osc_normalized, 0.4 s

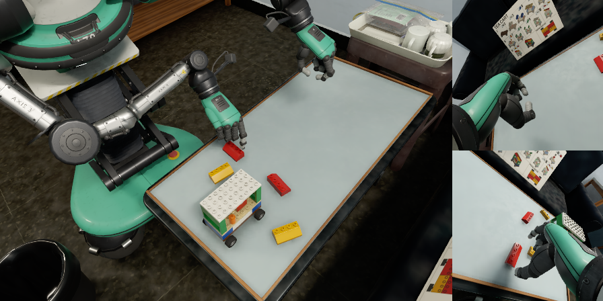R 369 208 81, 0 0 -100, 100 -2 0, 53, tips 15 0 124, 15 93 125, 6 43 74, -10 40 66, -21 39 60. L 442 447 184, 0 0 -100, -98 -21 0, 6, tips 18 -32 106, 18 -62 108, 6 -43 74, -10 -40 66, -22 -39 60. Camera 837 -145 699, -54 38 -76, 65 76 -8

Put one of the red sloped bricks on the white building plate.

[-0.004, 0.009, -0.079, 0.000, 0.000, 0.000, -0.10, 0.000, 0.000, 0.000, 0.000, 0.000, 0.000, 0.000, 0.000, 0.000, 0.000, 0.000, 0.000, 0.000, 0.000, 0.000, 0.000, 0.000, 0.000, 0.000, 0.000, 0.000, 0.88, 0.000, 0.000, 0.000, 0.000, 0.000, 0.000, 0.000, 0.000, 0.000, 0.000, 0.000, 0.000, 0.000, 0.000, 0.000]
